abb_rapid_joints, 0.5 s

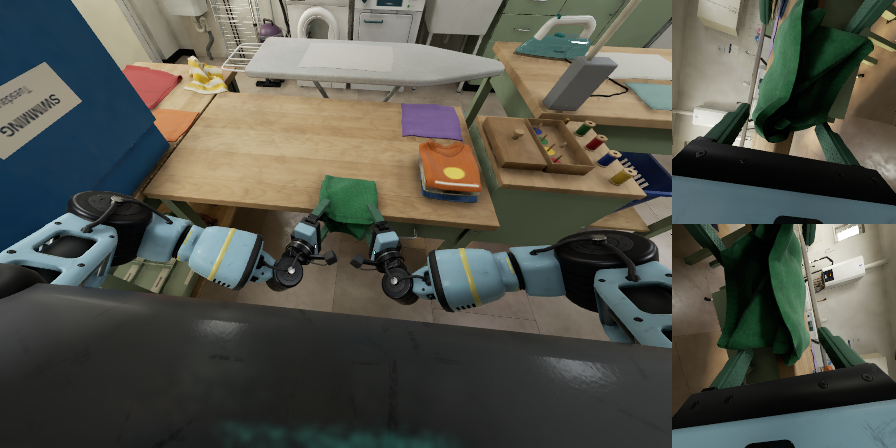R joints 88 26 -121 101 -38 -71 35, 529 -53 796, 93 34 -16, 18 0 98, 92. L joints 88 29 -121 103 -40 -70 35, 529 71 800, 92 -34 -17, -18 0 -98, 92. Torso joints 430. Base. Head 6 57. Camera 170 7 1326, 54 5 -84, 10 -100 0
T_ROB_R: MoveAbsJ [87.7,25.6,-121.3,101.0,-38.2,-71.2,35.2], vmax, fine, tool0;
T_ROB_R: g_MoveTo 91.9;
T_ROB_L: MoveAbsJ [88.1,29.1,-121.0,103.1,-39.6,-69.6,35.1], vmax, fine, tool0;
T_ROB_L: g_MoveTo 92.1;
Set_torso [430.4];
Set_base [0.0,0.0,0.0];
Set_head [5.7,57.3];

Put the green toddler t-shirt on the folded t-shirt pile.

T_ROB_R: MoveAbsJ [89.1,25.4,-121.9,102.5,-36.9,-72.2,34.8], vmax, fine, tool0;
T_ROB_R: g_MoveTo 70.6;
T_ROB_L: MoveAbsJ [88.3,29.3,-120.8,104.1,-39.2,-70.0,34.4], vmax, fine, tool0;
T_ROB_L: g_MoveTo 72.3;
